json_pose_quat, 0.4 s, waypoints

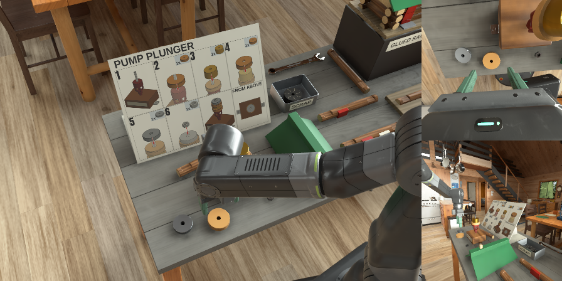R 405 215 101, 0 -1 -100, -16 -99 1, 71. Base. Camera 42 487 952, 50 -33 -80, -55 -83 1
{"arm": {"position": [0.405, 0.215, 0.101], "rotation": [0.004, 0.997, -0.082, -0.001], "gripper": 0.071}, "base": [0.000, 0.000, 0.000]}

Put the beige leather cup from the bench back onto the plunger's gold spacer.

{"arm": {"position": [0.405, 0.216, 0.015], "rotation": [0.001, 0.997, -0.082, 0.000]}}
